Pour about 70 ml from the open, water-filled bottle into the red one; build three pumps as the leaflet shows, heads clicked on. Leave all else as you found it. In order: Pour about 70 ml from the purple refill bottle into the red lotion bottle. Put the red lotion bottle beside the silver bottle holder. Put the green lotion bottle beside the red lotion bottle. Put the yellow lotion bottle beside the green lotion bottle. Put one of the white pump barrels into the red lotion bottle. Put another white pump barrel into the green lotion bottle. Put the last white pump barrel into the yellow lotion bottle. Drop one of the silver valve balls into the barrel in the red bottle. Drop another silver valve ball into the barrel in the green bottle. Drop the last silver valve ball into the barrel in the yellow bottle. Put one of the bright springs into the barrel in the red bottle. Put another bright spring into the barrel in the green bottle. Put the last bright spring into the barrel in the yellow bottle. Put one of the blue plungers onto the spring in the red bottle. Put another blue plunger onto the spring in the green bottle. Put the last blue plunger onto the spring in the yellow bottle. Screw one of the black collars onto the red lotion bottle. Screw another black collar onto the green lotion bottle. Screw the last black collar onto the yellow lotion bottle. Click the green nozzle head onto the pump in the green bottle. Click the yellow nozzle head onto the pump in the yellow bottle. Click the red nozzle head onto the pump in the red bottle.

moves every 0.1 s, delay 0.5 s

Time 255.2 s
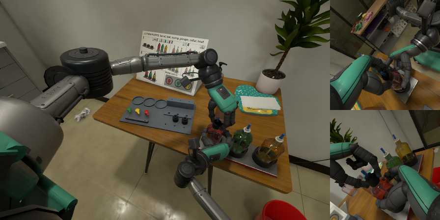C545 R541616334518526595598500481054t515509624i524577625m506578625r490544555l478542551e555604225 L541603334501600499444502583021t517469624i523430625m506437625r490459557l478459551e453542325 E527539

L499500500
Lt499495499i500506499
Lt500499500i500501500
Lt500501500i500499500m500499500
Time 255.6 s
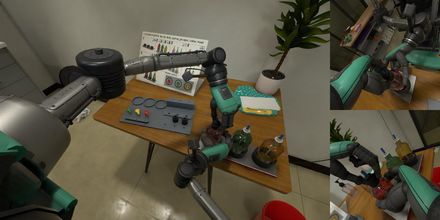C545 R541617334518526595598500481054t515508624i524576625m506578625r490544555l478542551e554604225 L541603334500600499463501593018t515468623i523430625m506439624r490458556l478459551e461543324 E527539

Lt500501500i500499500m500498500
Lt500502500i500498500m500497500
Lt500503500i500498500m500497500
Lt500509500i500494499m500490500r500501502l500501501
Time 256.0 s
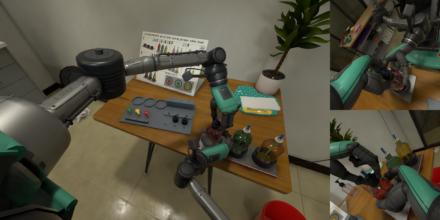C545 R541617334518526595598500481054t515508624i524576625m507578625r490544555l478542551e555604225 L541603334501600499463502593019t515468624i523430625m506439624r490457556l478459551e461543324 E527539

Lt500509501i500493500m500487501r500503503l501503503
Li500496500m501488501r500502506l501502505
Lt500504500i500501500m500496501r500501504l500501503
Rt500509500i500496499m500496499 L500496500i501504500m500501500r500500503l500500502
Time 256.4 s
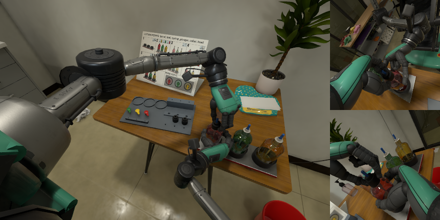C545 R541617334518526595598501482054t515508624i524576625m507578625r490544555l478542551e555604225 L541603334501600499464501593023t515470624i523427626m506437624r490457556l478459551e461543324 E527539

Rt500502500i500499500m500499500 L500484500i501505500r500500502l501501502
Rt500499500i500501500m500501500 L500472500500498500500i500503500r500500502l501500502
Rt500499500i500501500m500502500 L498466501500494500500r500500502
R499500496t500498500i500502500m500502500 L496469504500490500500r500500502l500500502e484483503
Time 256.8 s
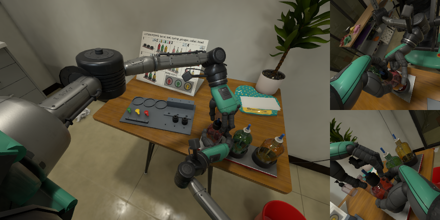C545 R541617334518526595598501482054t516509624i523577625m507579625r490544555l478542551e555604225 L541603334500600499464501593042t515479625i523421625m506423625r490460561l479461555e461543324 E527539

R497500487t500498500i500503500m500503500 L491478508500484500500r500500502
R495500476t499494500i500509500m500508500r500499502l500499501 L485489513500479500500
R494499470t499491500i500513500m500511500r500497504l501498505 L477500519500473500500l500499501
R496499467t500495500i500510500r500497505l500499504 L473509522500468500500
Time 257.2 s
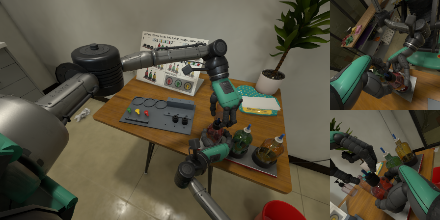C545 R541617334518526595598501482056t516507624i524578626m507579626r490544555l478542551e555604225 L541598334500600499463501593040t515480624i524425625m506425625r490460563l479462557e460541324 E527539

R502499467500502500500t500500501r500498506l501498504e509502478 L472519523500465500500e454502495
R509500470500504500500t500503501r500500504l500499504 L473525523500465500500e457502492
R518501476501506500500t500502500r500500502l500499504 L474528522500465500500e462503491
R525501481501508500500r500500502 L474529521500465500500e466503490
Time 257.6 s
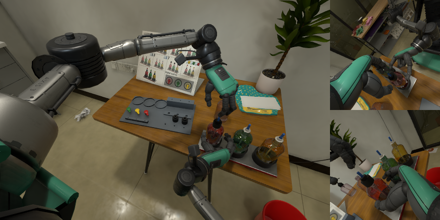C545 R540616329517526595598501482064t516504624i524583626m507584626r490543556l478541551e555605220 L537588337500600499444501583040t515480624i523426625m506425625r490460565l479462559e450535326 E527539

R529500484500509500500r500500502 L475529521500465500500e469501489
R527500486500508500500r500500502 L474529522501465500500e476500491
R523501489500506500500r500500502l501500501 L474529522501464500500
R516500492500505500500 L475528521500465500500
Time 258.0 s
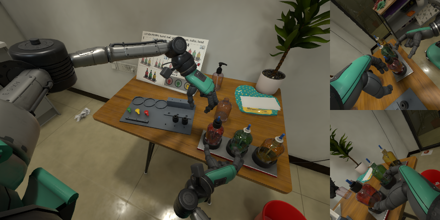C545 R542616314521527594598501479077t515501625i524592626m507592626r490540563l479539557e559606211 L525596348500600500409500542040t515480624i523426625m506425625r490460566l479461560e432536324 E527539

R508499496 L477526520500467500500
L480524518501471501500
L485521512501480501500
R500500500 L492518507500489501500
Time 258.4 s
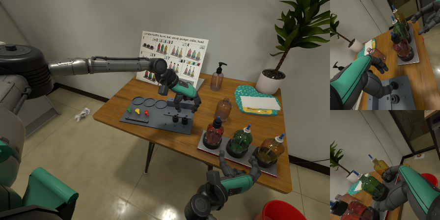C545 R553617307531526591595501468076t515501624i524592626m507592626r490540565l478539559e563606206 L514609357500600500400500492040t515480624i523426625m506425625r490460566l479461560e420537320 E527539

L497510503500495500500
hold
hold
R503500509 L503506503501501501500
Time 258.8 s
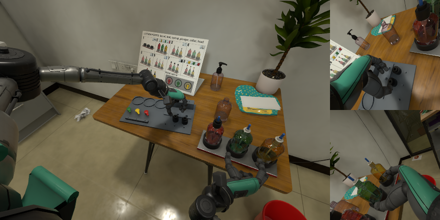C545 R556617306534526590594501465076t515501624i524592626m507592626r490540566l479539560e564606204 L506619365500600500413500450040t515480624i523426625m506425625r490460566l479461560e415537318 E527539

R506500519 L505513505
R508500525 L505517504e512504505
R509499525 L502516503
R508499524 L500513501501500500500
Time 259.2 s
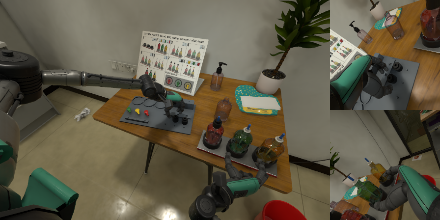C545 R556617306534526590594501465076t515501624i524592626m507592626r490540566l479539560e564606204 L504623366500600500417500444040t515480624i523426625m506425625r490460566l479461560e415538318 E527539

R508500522e501498518 L499510499t500498500i500503500m500502500
R507499519 L500505500t500496500i500505500m500504500
R506499515 Li500505500m500504500
R503500508 Lt500496500i500505500m500504500
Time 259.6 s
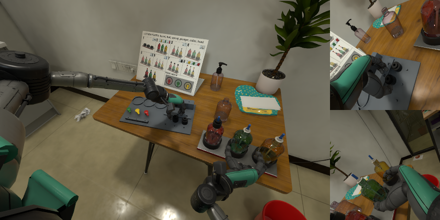C545 R559617313534526590593501464076t515501624i524592626m507592626r490540566l479539560e563606208 L506628368500600501417500445040t515480624i523426625m506425625r490460566l479461560e419540319 E527539

R501500503 L499501499t500497500i500505500m500504500
Lt500497500i500505500m500504500
Lt500497500i500505500m500504501
Rt500503500i500498500m500497500 Lt500501500i500500499m500503501
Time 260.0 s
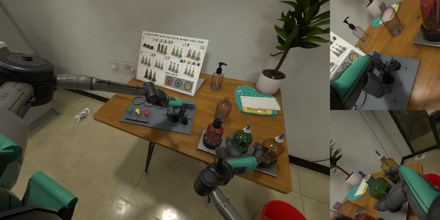C545 R562617322534526590594501465076t515501624i524592626m507592626r490540566l479539560e563605216 L506631368500600502417501445034t515478624i523429625m506428625r490460566l479461560e420542320 E527539

Rt500505500i500496500m500495500 Li500499500m500504501
Rt500505500i500496500 Lm500505500
Rt500505500i500496500m500495500 Lm500505500
Rt500505500i500496500m500495500 Lm500505500
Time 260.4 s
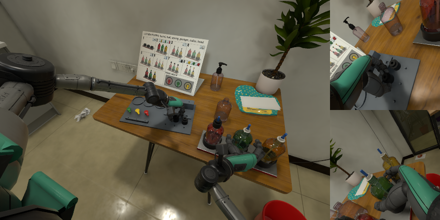C545 R563617324534526590594501465076t515501624i524592626m507592626r490540566l479539560e563605217 L506631368500600502417501445027t515475624i524434626m506432625r490460566l479461560e420542320 E527539

Rt500505500i500496500m500495500 Lt501499500i500502499m500499500
Rt499500500i500496500m500495500 Lt501493499i500504499m500500499l500500499
Rt499499500i500495500m500495500 Lt501488498i499506499m500502499r500500497l500500497
Ri500495500m500495500 Lt501486497i499506499m500504499l501500497
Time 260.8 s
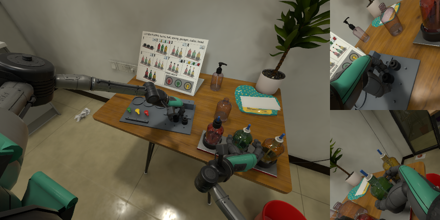C545 R563617324534526590594501465067t515506624i524588626m507587626r490540566l479539560e563605217 L506631368500600502417501445026t515476624i524433626m506437625r490460566l479461560e420542320 E527539

Ri500495500m500500499 Lr500500497
Ri500495500m500501500 Li499508498m500506498r500500497l501499498
Ri500495500 Ll500500498
Rt500505500i500499500m500498500 Lr500500497l500500498
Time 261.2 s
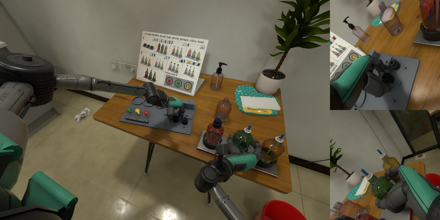C545 R563617324534526590594501465059t515508624i524583626m507581626r490540566l479539560e563605217 L506632368500600501417501445023t515475624i524435625m506438624r490460566l479461559e420542320 E527539

Rt501510500i500498499m500495499r500500498l500501498 Lt501487497r500500497l500500498
Rt501515499i499495499m499493498r500500497l501500497
Ri499493499r500500497l501500497 L500498500m500505499r500499498l500499498
Rt501514499i499492499m500492499r500500497l501500497 L500489500
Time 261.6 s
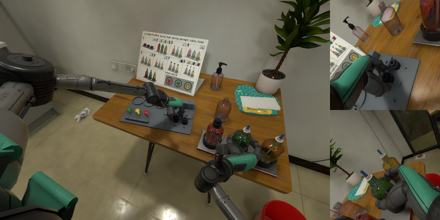C545 R563617324534526590594501465058t515506624i524578626m507581625r490540566l479539560e563605217 L506632368500600501417501445021t515474624i524436625m506439625r490460561l479460556e420542320 E527539

Rt500514499r500500497 L502478499500499500500
Rr500500497l500500498 L507471495500495500500m499505498r499499499l500499499
Rr500500497l500500498 L514470490499491500500
L521470484499487500500
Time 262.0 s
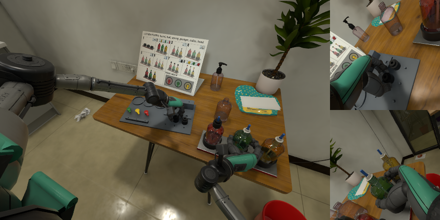C545 R563617324534526590594501465055t515509624i524578625m506579625r490540564l479539558e563605217 L506632368500600501417501445021t515474624i524436625m506439625r491460558l479460553e420542320 E527539

Rr500501497l500501498 L528469480500483500500r500499499e511491505
L531469477500481500500e519490508
L532469477500481500500
Rr500501499l500501499 L532469477500481501500
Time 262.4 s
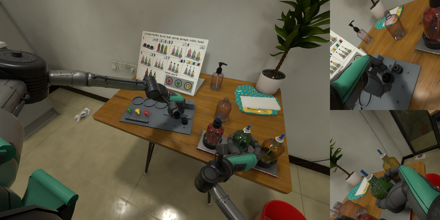C545 R563617324534526590594501465055t515509624i524578625m507579625r490540560l479539555e563605217 L508623366500600501419501441021t515474624i524436626m506439625r490459557l478459552e418539319 E527539

L532468477500481501500
L532469476500481500500
Rr499501499l500501499 L532470476500481500500e541487507
L533471477500481500500e546486505
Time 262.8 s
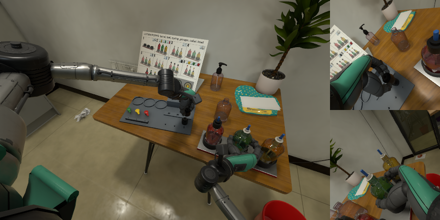C545 R563617324534526590594501465055t515509624i524578625m507579625r490541557l479540552e563604217 L519610358500600501436501423021t515474624i524436626m506439625r490458556l478458551e422536321 E527539

L533475476500481501500e549488502
L535481474500481501500e554492498
L537487473500481500500e557495494
L538493473500482500500
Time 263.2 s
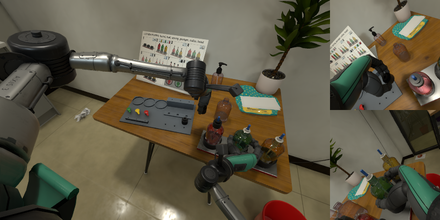C545 R563617324534526590594501465055t515509624i524578625m507579625r490542557l478541552e563605217 L532597349500600502459501409021t515474624i524436626m506439625r490458556l478458551e434533324 E527539

L537497473500483500500
L532498477500485500500
L525501481500488500500
L517504487501492500500
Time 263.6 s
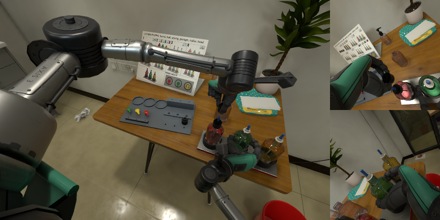C545 R563617324534526590594501465055t515509624i524578625m507579625r490542556l478542551e563605217 L543588340500600501482501402021t515474624i524436626m506439625r490458556l478458551e454528325 E527539

L510508492501495500500
L504507497
hold
hold
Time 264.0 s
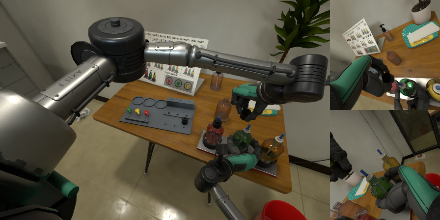C545 R562617324534526590594501465055t515509624i524578625m507579625r490542556l478542551e563605217 L559586328500600501509501400021t515474624i524436626m506440625r490458556l478458551e476529320 E527539

hold
L498503497500500501500
L496506496500500503500
L496509496e502500499
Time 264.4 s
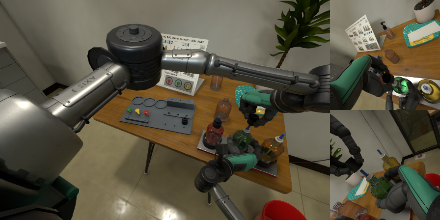C545 R562617324534526590594501465055t515509624i524578625m507579625r490542556l478542551e563605217 L563589325499600502516502401021t515474624i524436626m506440625r490458556l478458551e484531317 E527539

L498510498
L500510499
L500510500500499500500
L500510500
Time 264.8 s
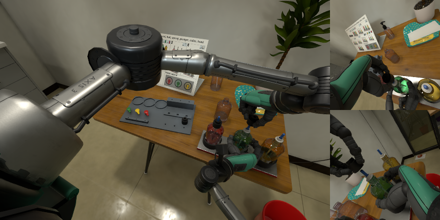C545 R562617324534526590594501465055t515509624i524578625m507579625r490542556l478542551e563605217 L563590324498600502516502401021t515474624i524436626m506440625r490458556l478458551e484531317 E527539

L500510500t500488497r500499499l500500499
L500510500
L499509500
hold
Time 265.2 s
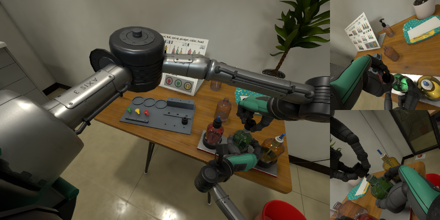C545 R563617324534526590594501465055t515509624i524578625m507579625r490542556l478542551e563605217 L562594324497600502516502401021t515474624i524436626m506440625r490458556l478458551e484532316 E527539

hold
L500500500
hold
hold
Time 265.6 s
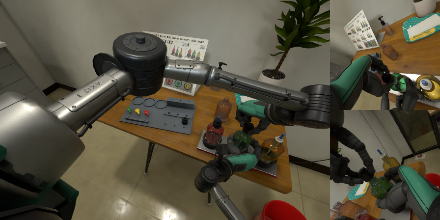C545 R562617324534526590594501465055t515509624i524578625m507579625r490542556l478542551e563605217 L562598324497600502516502401021t514474624i524436626m506439625r490457555l478458551e485534316 E527539

Lt503488498
L500501500
L500504500
L500506500
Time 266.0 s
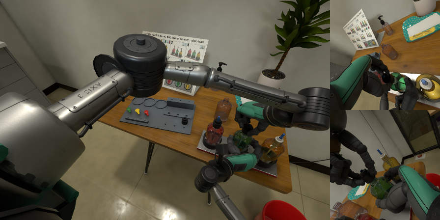C545 R562617324534526590594501465055t515509624i524578625m507579625r490542556l478542551e563605217 L562599324497600502516502401021t513474624i524436626m506439625r490457555l478458551e485535316 E527539

L500506500
L500505500501506500500
L500503500500515500500
L500502501500528500500e478491511
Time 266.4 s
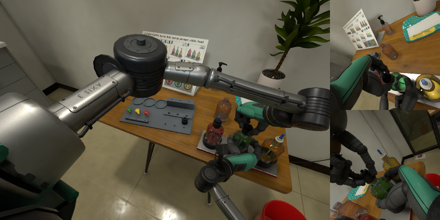C545 R562617324534526590594501465055t515509624i524578625m507579625r490542556l478542551e563605217 L562599324497600502516502401021t515474625i524436626m506440625r490457555l478458551e485535316 E527539

L500503501500540500500
L499503501499548500500e460490516
L499503500499551500500
L499503500499551500500e459494511
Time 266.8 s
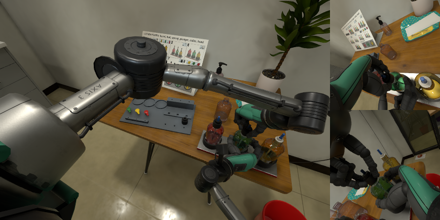C545 R563617324534526590594501465055t515509624i524578625m507579625r490542556l478542551e563605217 L562601324497600503511503401021t515474625i524436626m506440625r490457555l478458551e485536316 E527539

L499502500500551499500t500488497i499508498m501503499
L499502500500548499500
L499503500499543499500e483491502
L500502501499539499500
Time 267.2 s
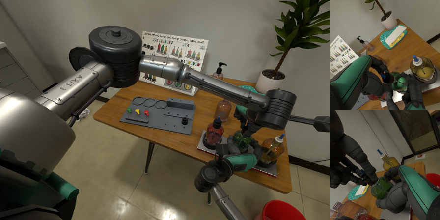C545 R563617324534526590594501465055t515509624i524578625m507579625r490542556l478542551e563604217 L562601324498600503455502411021t515474625i524436625m506440625r490457555l478458550e473532322 E527539

L500502501500537499500
L500502501500535499500
L500502501500534500500e498532501
L500502500499538500500e504548498
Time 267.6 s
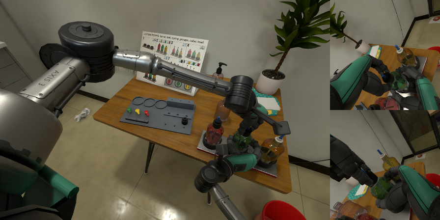C545 R563617324534526590594501465055t515509624i524578625m507579625r490542556l478542551e563605217 L562602324501600504409502460021t515474624i524436626m507440625r490457555l478458550e459531325 E527539

L500503500499543500500
L500503501499547500500
L500503500500550500500
L500502499500545500500i498510497
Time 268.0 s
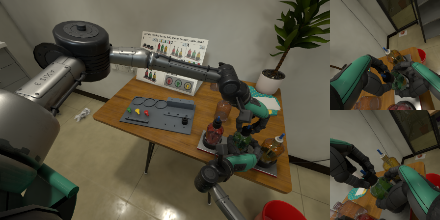C545 R562617324534526590594501465055t515508624i524577625m507579625r490542556l478542551e563605217 L563602324503600503400502510021t515473624i524435626m507439625r490457555l478458550e456530325 E527539

L500502499500535500500
L499502500500522500500
hold
L499502501500503501500
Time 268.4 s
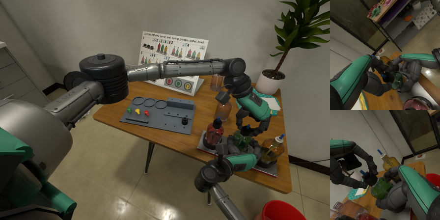C545 R563617324534526590594501465055t514508624i524577625m507578625r490542556l478542551e563605217 L563602325504600501424502565021t515473624i524435626m507439625r490457555l478458550e462546324 E527539

hold
hold
Lt501490497i499509497
Lt500495499i499504499m500502499
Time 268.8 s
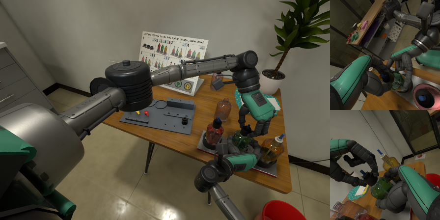C545 R562617324534526590594501465055t515508624i524577625m507578625r490542556l478542551e563605217 L563602324504600499458503591021t515473624i524435626m507439625r490457555l478458550e477548319 E527539

L499501502t500500501i500499500m500499500
Lt500501500
L499501501t500502500i500499500m500499500
Lt500503500i500499500m500498500
